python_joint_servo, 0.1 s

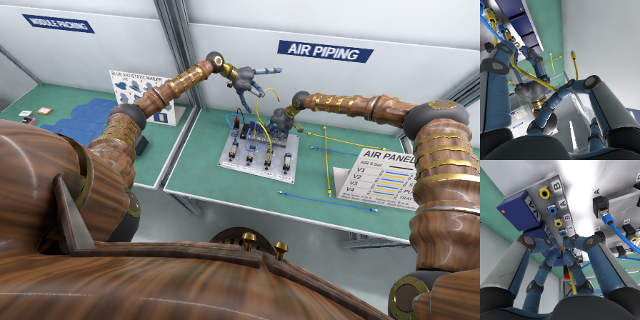R joints 24 85 -116 79 96 -44 -63, 779 -4 110, 11 33 -94, -44 86 25, 25, tips 0 -22 179, 22 0 179, 0 22 179, -22 0 179. L joints 45 66 -79 84 99 -55 -123, 843 90 307, 27 -75 -60, 88 44 -16, 0, tips 0 8 163, 116 0 177, -2 -9 164, -129 0 171. Torso joints 442. Base. Camera 104 19 870, 49 13 -86, 25 -97 0
right.servo_j([0.411, 1.479, -2.017, 1.375, 1.681, -0.772, -1.092])
right.gripper.move(0.025)
right.move_thumb(0.000, -0.022, 0.179)
right.move_index(0.022, 0.000, 0.179)
right.move_middle(0.000, 0.022, 0.179)
right.move_ring(-0.022, 0.000, 0.179)
left.servo_j([0.790, 1.151, -1.381, 1.465, 1.730, -0.957, -2.152])
left.gripper.move(0.000)
left.move_thumb(0.000, 0.008, 0.163)
left.move_index(0.116, 0.000, 0.177)
left.move_middle(-0.002, -0.009, 0.164)
left.move_ring(-0.129, 0.000, 0.171)
torso.move(0.442)
base.move(0.000, 0.000, 0.000)

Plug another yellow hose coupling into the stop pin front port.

right.servo_j([0.448, 1.478, -2.004, 1.340, 1.711, -0.794, -1.215])
right.gripper.move(0.048)
right.move_thumb(0.000, -0.036, 0.179)
right.move_index(0.037, 0.000, 0.179)
right.move_middle(0.000, 0.036, 0.179)
right.move_ring(-0.037, 0.000, 0.179)
left.servo_j([0.780, 1.142, -1.365, 1.449, 1.756, -0.981, -2.230])
left.move_thumb(0.000, -0.010, 0.147)
left.move_middle(0.000, 0.019, 0.137)
